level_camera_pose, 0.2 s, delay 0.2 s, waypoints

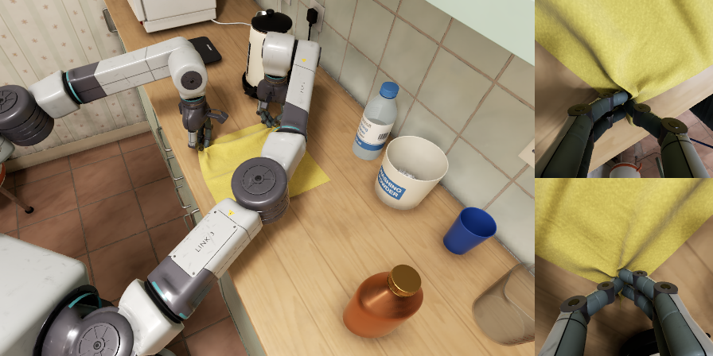R 34 679 743, -3 100 4, -95 -4 31, 0, tips 0 -9 146, 12 2 147, -12 3 148. L -159 679 644, 0 100 2, -31 2 -95, 0, tips 0 9 146, 12 -3 147, -12 -4 147. Camera 700, 3 79 62, 100 -3 0
R509670436497600504405496531000t500500500i500500500m500500500 L460670411500600502469502405000t500500500i500500500m500500500

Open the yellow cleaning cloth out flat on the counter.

R509671436t500510496i500492496m500491496 L461671411500600502469502405000t500490496i500507497m500508497
